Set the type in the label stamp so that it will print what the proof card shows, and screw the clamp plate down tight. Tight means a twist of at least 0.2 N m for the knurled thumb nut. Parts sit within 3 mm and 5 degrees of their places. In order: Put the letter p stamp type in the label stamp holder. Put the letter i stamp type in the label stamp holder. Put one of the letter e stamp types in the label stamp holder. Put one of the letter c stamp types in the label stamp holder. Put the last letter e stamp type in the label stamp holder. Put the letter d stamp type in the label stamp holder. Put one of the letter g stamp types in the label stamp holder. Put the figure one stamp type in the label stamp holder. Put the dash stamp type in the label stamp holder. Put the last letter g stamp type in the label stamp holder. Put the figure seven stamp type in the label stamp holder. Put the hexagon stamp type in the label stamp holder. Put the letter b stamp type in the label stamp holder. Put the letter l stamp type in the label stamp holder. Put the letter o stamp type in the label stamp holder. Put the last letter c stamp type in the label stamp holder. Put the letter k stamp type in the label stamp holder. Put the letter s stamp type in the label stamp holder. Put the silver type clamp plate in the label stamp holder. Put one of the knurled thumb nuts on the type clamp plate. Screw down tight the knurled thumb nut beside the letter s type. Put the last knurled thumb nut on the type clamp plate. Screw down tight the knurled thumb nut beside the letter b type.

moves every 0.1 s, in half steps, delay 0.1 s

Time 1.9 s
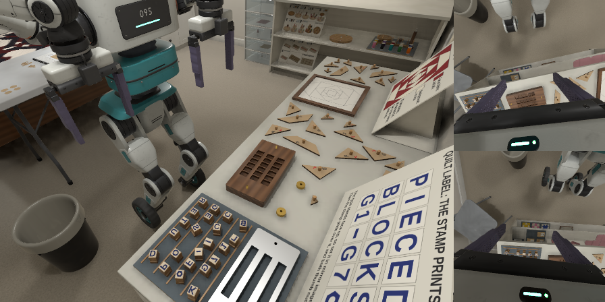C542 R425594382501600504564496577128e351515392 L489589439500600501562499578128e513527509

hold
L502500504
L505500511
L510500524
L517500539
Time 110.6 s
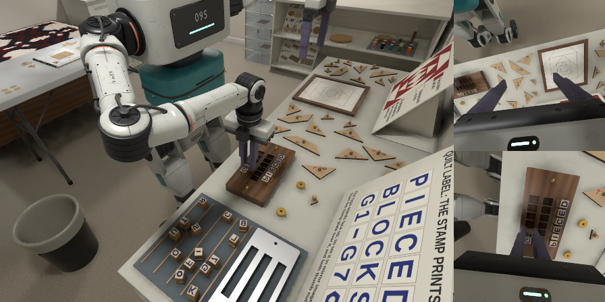C542 R515643390505600499584495445018e457568343 L572589482501600501563499578128e565545551

R499504502
R499500502
R499498502
R500496500
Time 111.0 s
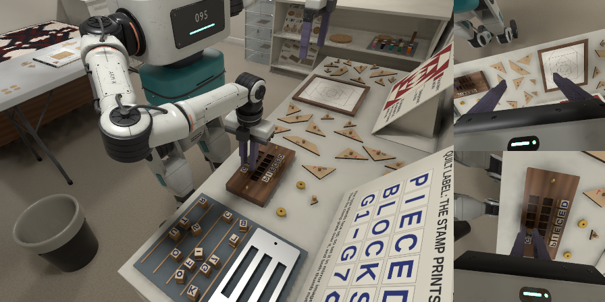C542 R515643391505600499584496445018e457568342 L572589482500600501563499578128e565545551

hold
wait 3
R499502502
R499506502
R499508502
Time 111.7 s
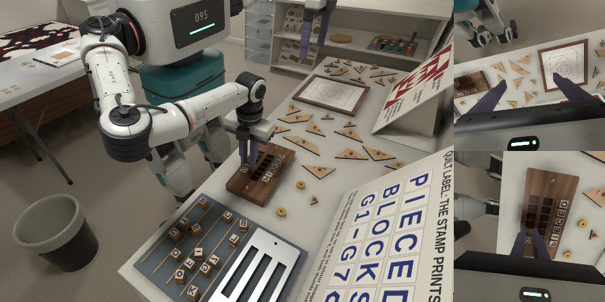C542 R515642391505600499584496445018e457568343 L572589482500600501563499578128e565545551

hold
hold
hold
R500504500
R500506500
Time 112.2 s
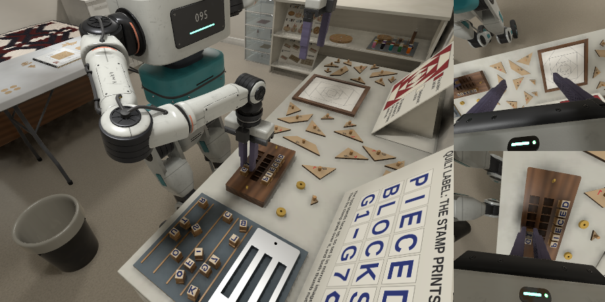C542 R515643391505600499584496445018e457568343 L572589482500600501563499578128e565545551

R500506500
hold
R500502500
hold
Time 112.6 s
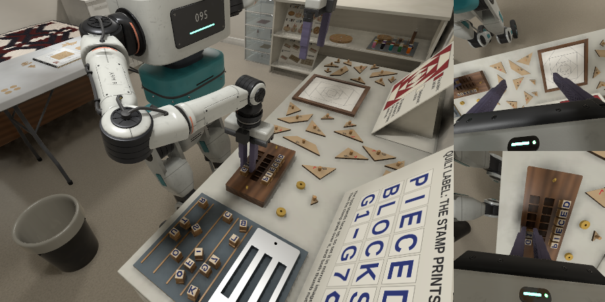C542 R515644391505600499584496445018e456569343 L572589482500600501563499578128e565545551

hold
R500500500500502500515
R500500500500502500505
hold
hold
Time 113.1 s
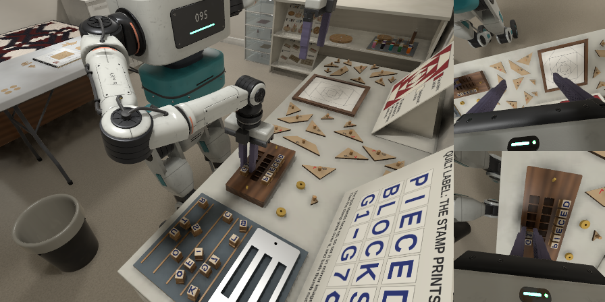C542 R515644391505600499583496445018e456569343 L572589482500600501563499578128e565545551

hold
hold
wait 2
R500490500
R500478500
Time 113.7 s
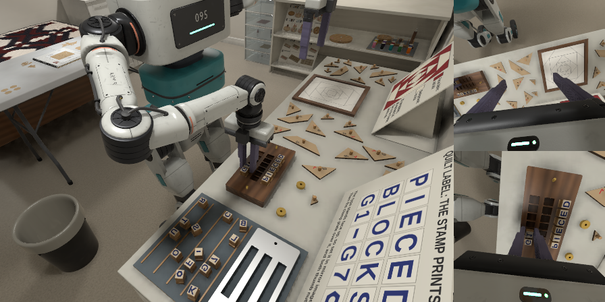C542 R515644391505600499583496445023e456569343 L572589482500600501563499578128e565545551

R498470499
R498464499
R497468493500504500500
R493478485499510502500
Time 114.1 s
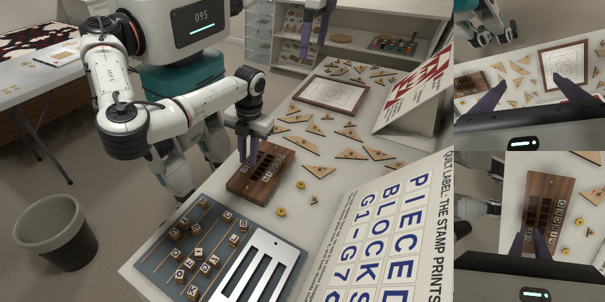C542 R515637390505600499583496444023e456566342 L572589482500600501563499578128e565545551

R488488472500514500500
R483496459500520500500
R477502445500526500500
R473502434500530500500
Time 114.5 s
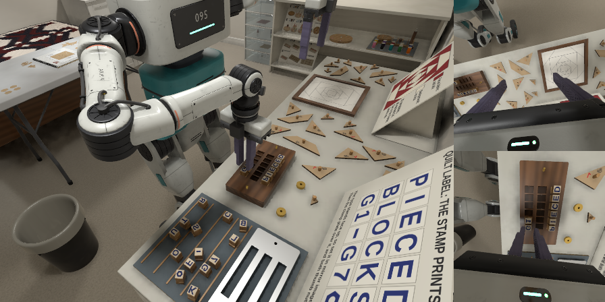C542 R511635383505600498575496434023e451564340 L572589482500600501563499578128e565545551

R468500427500532500500
R464498419500532500500e430484485
R462500415500532500500
R462502415499530502500
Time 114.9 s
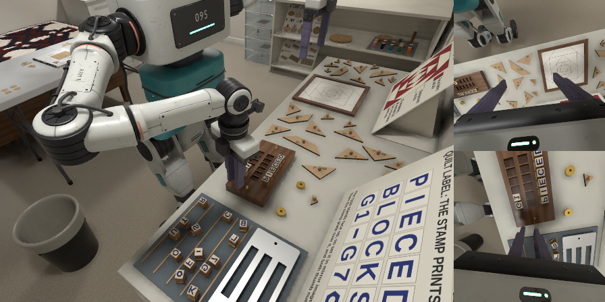C542 R504635365504600498556496417023e436562336 L572589482500600501563499578128e565545551

R463502413499530502500
R463500410500532500500
R463500413500532500500
R464500416499532502500
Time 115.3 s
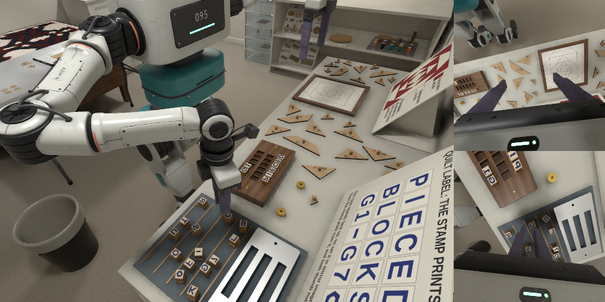C542 R495635346503600497535496406023e421560335 L572589482500600501563499578128e565545551

R465500424499532502500
R467498433500530500500
R472498442498526499500
R480502452497522500500
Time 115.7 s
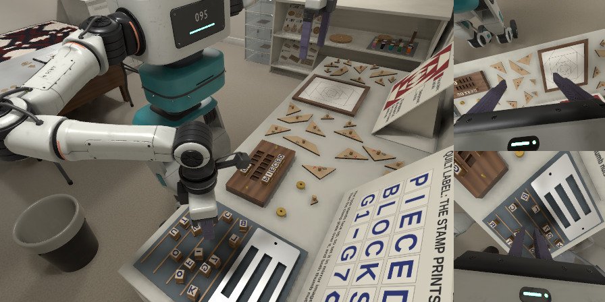C542 R487635329502600497511497401023e413559336 L572589482500600501563499578128e565545551

R487506466499516502500
R492508480500512500500
R497514490
R498520499
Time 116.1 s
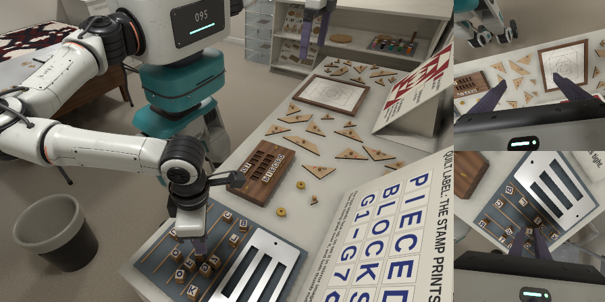C542 R484636323502600496500496400023e410559336 L572589482500600501563499578128e565545551

R499522502
R500520500
R500516500
R500512500
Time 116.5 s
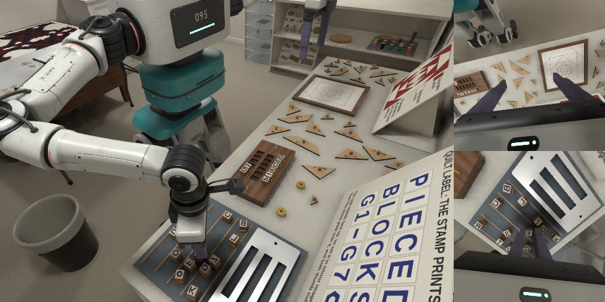C542 R484641323502600496500496400023e410560336 L572589482500600501563499578128e565545551

hold
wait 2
R500502500
R500506500
R498512499
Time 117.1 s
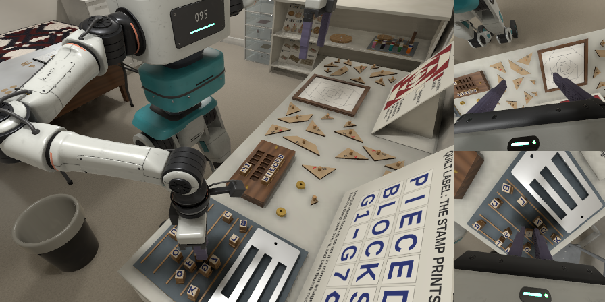C542 R484642323502600496500496400023e411561337 L572589482500600501563499578128e565545551

R500514497
R500514497
R500514500e503496500
R499512502
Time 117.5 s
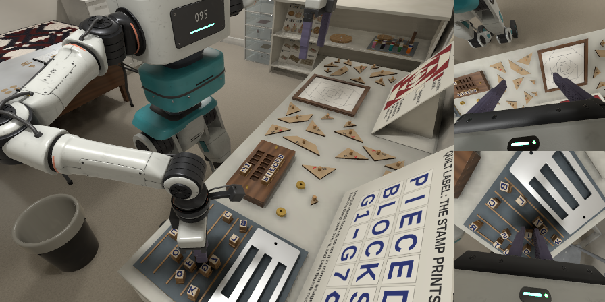C542 R484645322502600496500496400023e411562337 L572589482500600501563499578128e565545551

R500508500
hold
R500500500
hold
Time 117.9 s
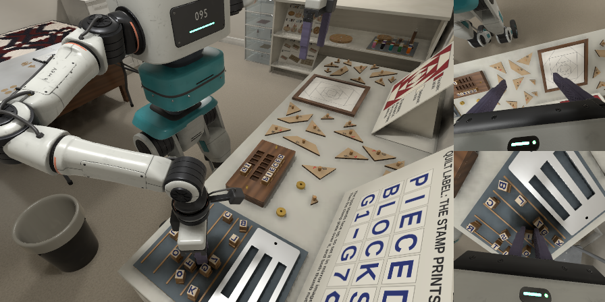C542 R484647322502600496500496400023e411561337 L572589482500600501563499578128e565544551

hold
R500500500500502500489
hold
hold
hold
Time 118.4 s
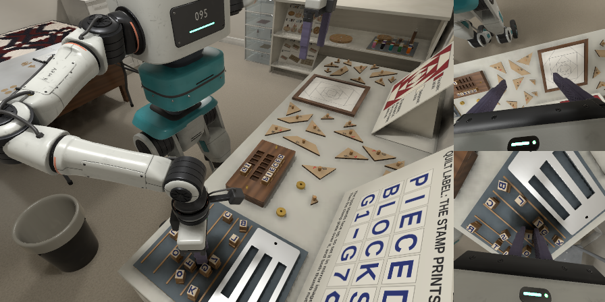C542 R484647322502600496499496400022e411561337 L572589482500600501563499578128e565544551

hold
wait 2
R500500500500498500494
hold
hold
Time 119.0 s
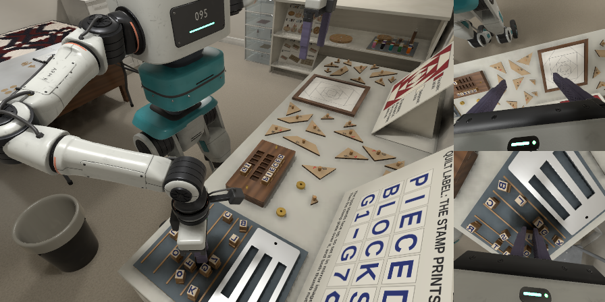C542 R484647322502600496500496400018e411561337 L572589482500600501563499578128e565544551

R500486500
R500470500
R503456500
R502448501
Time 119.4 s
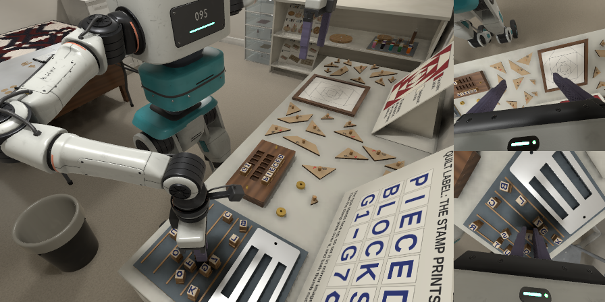C542 R484644322502600496500496400018e411560337 L572589482500600501563499578128e565544551

R503454507500496500500
R507464515500492500500
R513480526499488502500
R520494538502482501500
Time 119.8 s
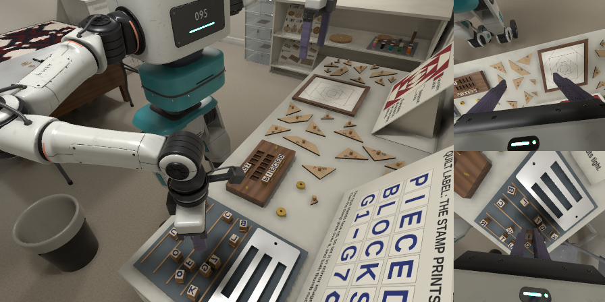C542 R484634324502600496503496400018e410558336 L572589482500600501563499578128e565544551

R523500550502476501500
R528502561500474500500
R534502570500472500500
R537502577502472501500
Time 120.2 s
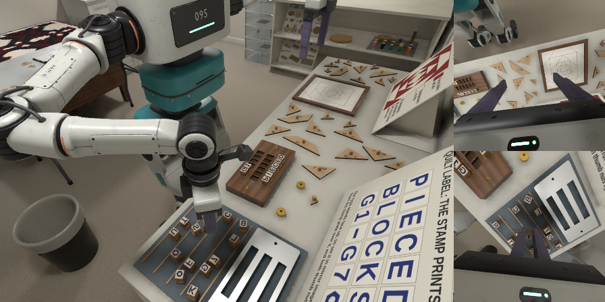C542 R490633335503600496520496402018e415559336 L572589482500600502563499578128e565544551

R536500581500472500500e547500496
R535498583501472498500
R540498586501472498500
R542500590502472501500
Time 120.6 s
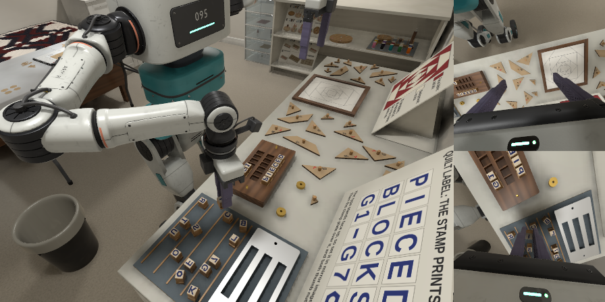C542 R498633353503600497541495409018e425559335 L572589482500600502563499578128e565544551

R540500589502472501500
R536498584501472498500
R534498580501472498500
R532500576500472500500
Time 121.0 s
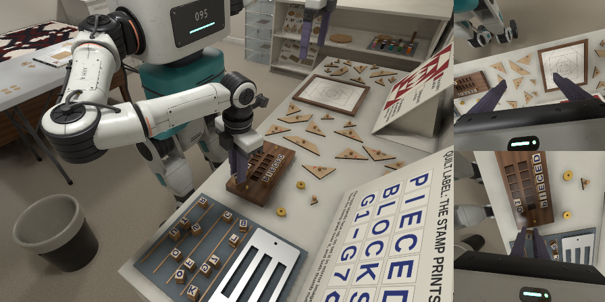C542 R508633373504600498560496420018e441562337 L572589482500600502563499578128e565544551

R531500571500472500500
R529498564501472498500e558498521
R524498553501476498500
R519500543502480501500
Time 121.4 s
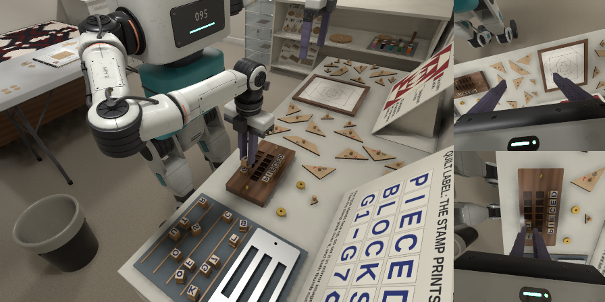C542 R515633389504600498576496435018e456563341 L572589482500600502563499578128e565545551

R514502529502486501500
R509506519501490498500
R504514508
R502518501500498500500
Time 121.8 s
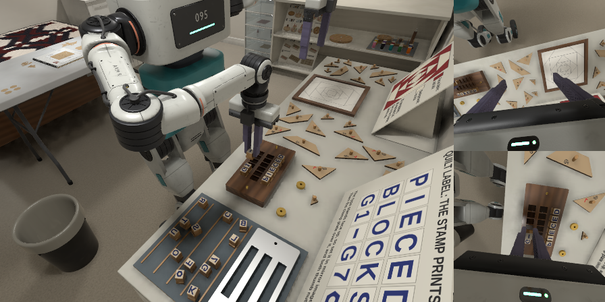C542 R518633396504600500583496445018e463563345 L572589482500600501563499578128e565545551

R502520501
R500522503
R500522500
R501518498
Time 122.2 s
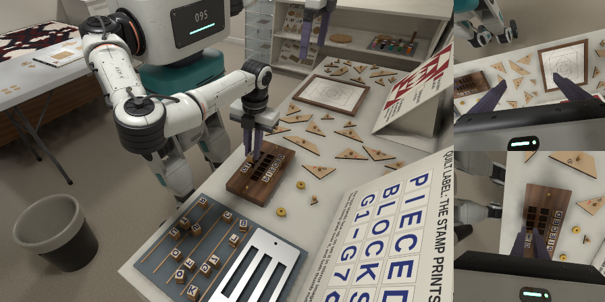C542 R518638397504600500584496445018e463566345 L572589482500600501563499578128e565545551

R500514500
R500510500
R500504500
hold
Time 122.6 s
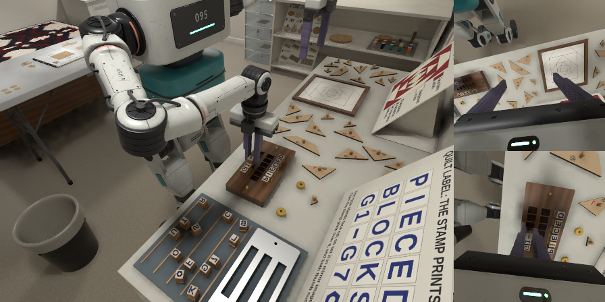C542 R519641396504600500584496445018e463567345 L572589482500600501563499578128e565545551

hold
R498502499
R498504499
R500506500
R500508500
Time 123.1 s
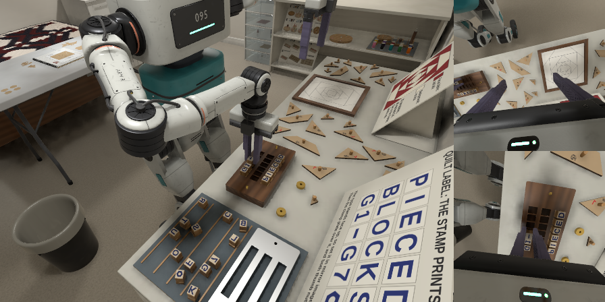C542 R518642396504600500584496445018e462567345 L572589482500600501563499578128e565545551

hold
hold
hold
R500504500
R500506500
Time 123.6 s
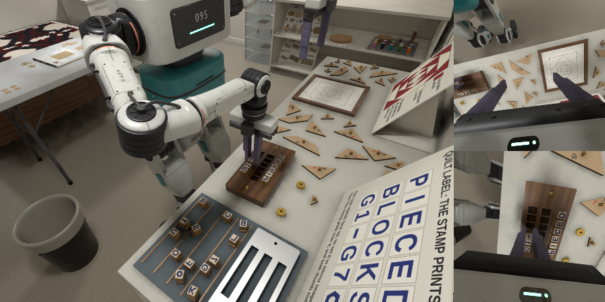C542 R518643396505600499584496445018e462568345 L572589482500600501563499578128e565545551

R500506500
R500506500
hold
hold
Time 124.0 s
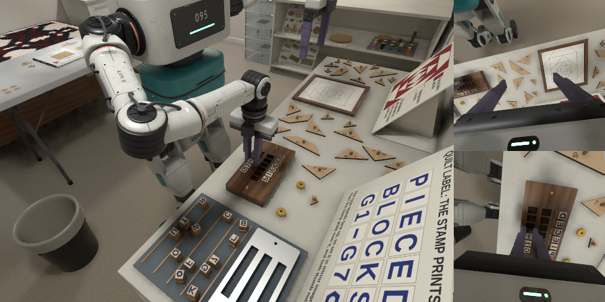C542 R518644396504600500584496445018e462569346 L572589482500600501563499578128e565545551

hold
R500500500500500500514
R500500500500500500506
hold
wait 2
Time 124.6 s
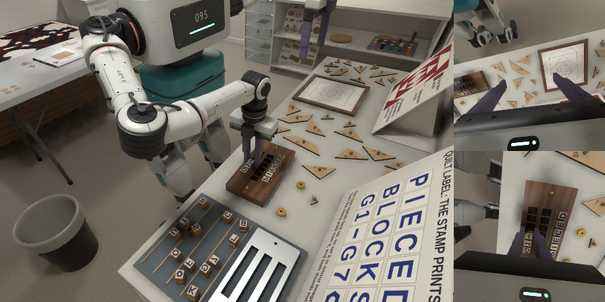C542 R518644396504600500584496445024e462569346 L572589482500600501563499578128e565545551

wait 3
R500490500
R499480502
R499470502
R498466499500502500500
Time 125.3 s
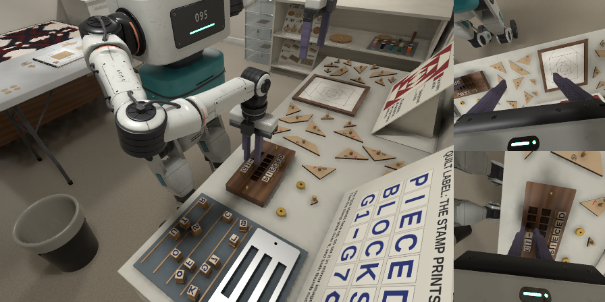C542 R518641397504600500584496445024e462568345 L572589482500600501563499578128e565545551

R498470499500508500500
R500478497500516500500
R500488493500526500500
R498496489500534500500
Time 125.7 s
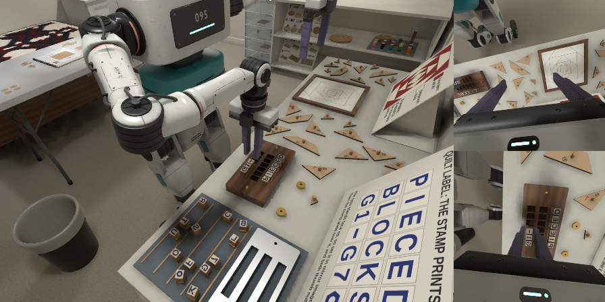C542 R518635396505600499578496438024e462565345 L572589482500600501563499578128e565545551

R494500484500536500500
R494502481500536500500
R493502478499538502500
R490500476499538502500
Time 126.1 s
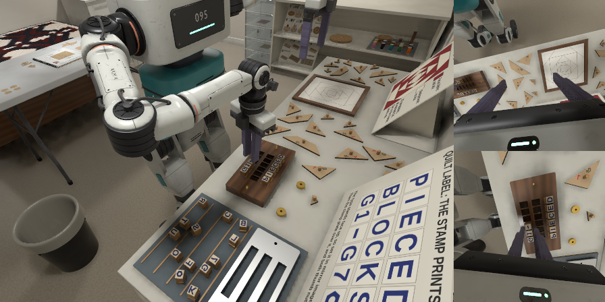C542 R517635392504600498558496418024e459565343 L572589482500600501563499578128e565545551

R488500472500536500500
R487500469500536500500
R489500468500536500500
R490500466500536500500
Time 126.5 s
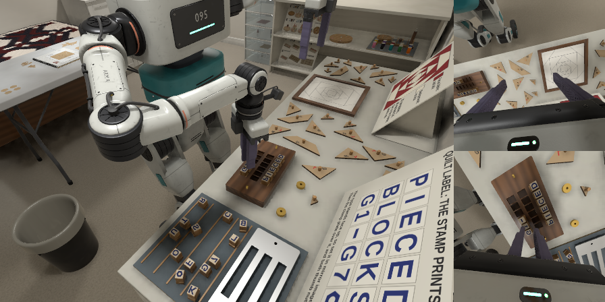C542 R514635385503600497532496405024e454566341 L572589482500600501563499578128e565545551

R488500462500536500500
R486502461500538500500
R484500460500538500500
R484498460500536500500
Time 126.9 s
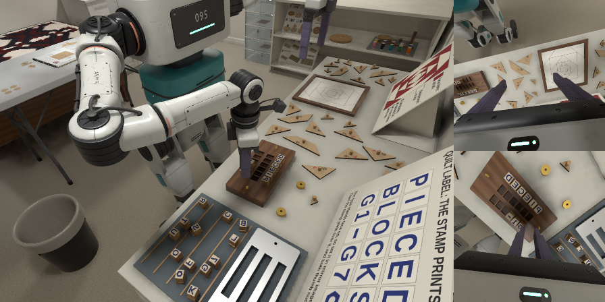C542 R510635376502600496503496400024e447566339 L572589482500600501563499578128e565545551

R483498459500536500500
R482500456499536502500
R482502453499536502500e466490493
R483502451500536500500
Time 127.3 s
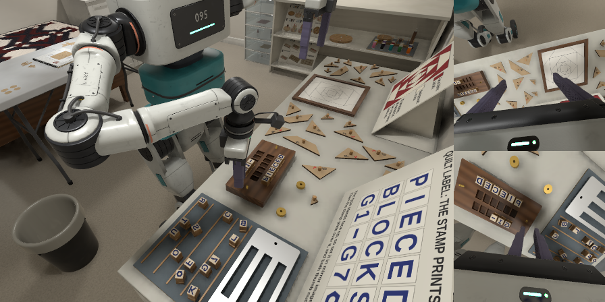C542 R506635367501600496475496403024e439565337 L572589482500600501563499578128e565545551

R483500451498536499500
R482500453498536499500
R482498453500538500500
R480500452500538500500
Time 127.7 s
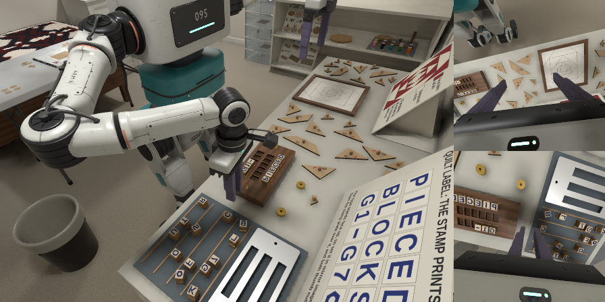C542 R501635356500600496449496414024e431564336 L572589482500600501563499578128e565544551

R482500453499536502500
R483500454499536502500
R483500454500536500500
R482500453500536500500
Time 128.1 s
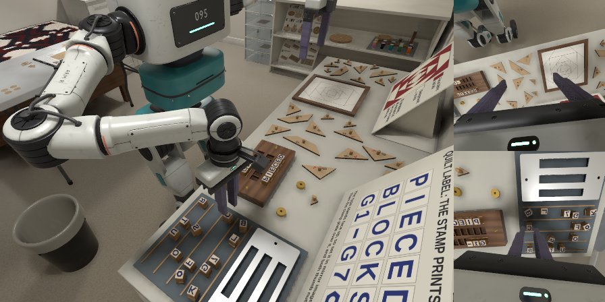C542 R497635346498600496426496432024e425563335 L572589482500600501563499578128e565544551

R480500455500536500500
R482500456500536500500
R485502458500536500500
R487502456497538500500
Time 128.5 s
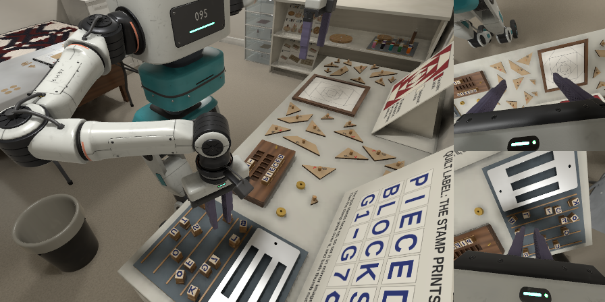C542 R493635336497600497410496456024e419562336 L572589482500600501563499578128e565544551

R485500458497538500500
R484500460500536500500
R485500462500536500500
R487498466500536500500
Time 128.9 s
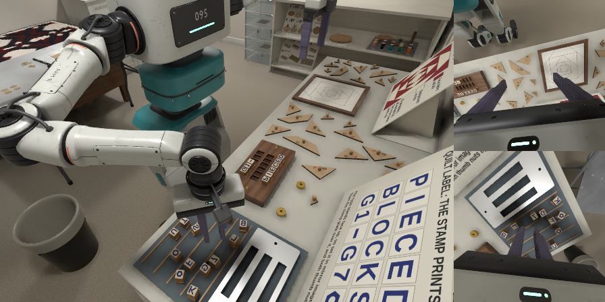C542 R489635327496600498401496484024e416562336 L572589482500600501563499578128e565544551

R489498468500536500500
R487500469500536500500
R488500472500536500500
R489500473499538502500
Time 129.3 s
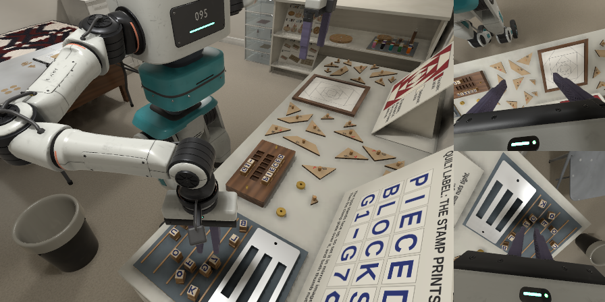C542 R486635321496600499401496512024e414562336 L572589482500600501563499578128e565544551

R492500477499538502500
R495500479498536499500
R495500482498536499500e497492498
R496502488500534500500 Le500500500
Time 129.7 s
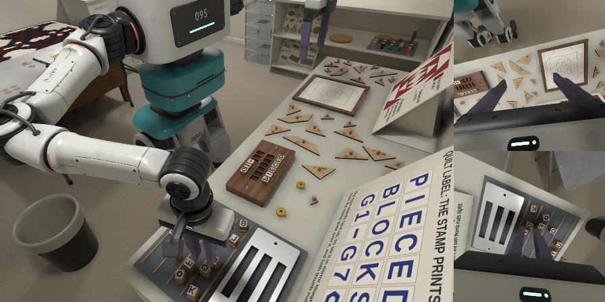C542 R484635316496600500408496540024e414562336 L572589482500600501563499578128e565544551

R497500493500520500500e500500500
R498500499500506500500
hold
hold
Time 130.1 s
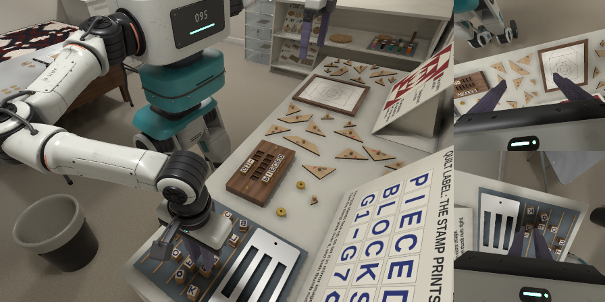C542 R484635315496600501414496552024e414561336 L572589482500600501563499578128e565545551

R500506497500508500500
R498512496500514500500
R498518499500510500500
R499524502
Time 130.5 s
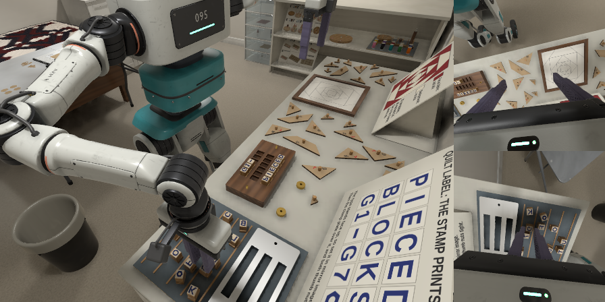C542 R484637315496600501418496557024e414561336 L572589482500600501563499578128e565545551

R500528500
R501530498
R500530500
R500526500
